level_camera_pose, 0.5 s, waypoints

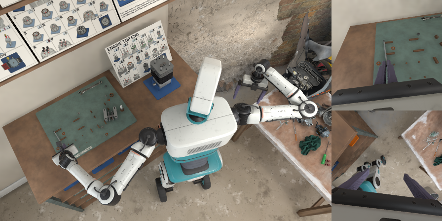R 504 1286 727, -5 98 -20, 97 0 -24, 128. L -581 1427 472, -43 72 55, 79 0 61, 6. Base. Camera 1465, 2 89 45, 100 -2 0
R626822432495598480597500476128 L355857368457572555579500561006 B500500500

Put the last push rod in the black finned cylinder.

L356835370457572555580502560000
